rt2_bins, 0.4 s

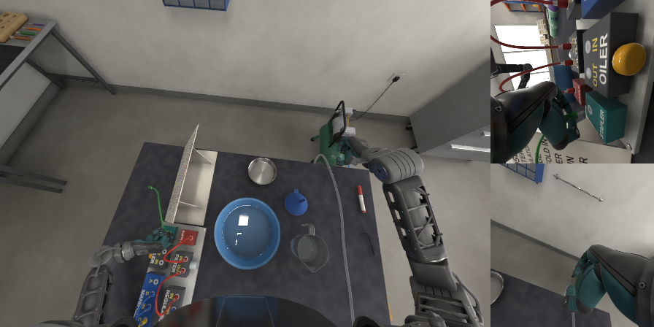R 469 -348 290, 4 16 -99, 97 -24 0, 12, tips 17 28 107, 17 66 107, 7 44 74, -10 41 66. L 207 335 83, 76 -36 -53, 43 90 0, 1, tips 18 -36 106, 18 -59 107, 6 -45 62, -10 -44 55. Base. Head 0 69. Camera 216 0 856, 36 0 -93, 0 -100 0

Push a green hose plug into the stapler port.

0 128 128 128 128 128 128 224 128 128 128 128 128 128 128 128 128 128 128 128 128 128 128 128 128 128 255 128 130 129 128 126 129 128 128 128 128 129 128 128 128 128 128 128
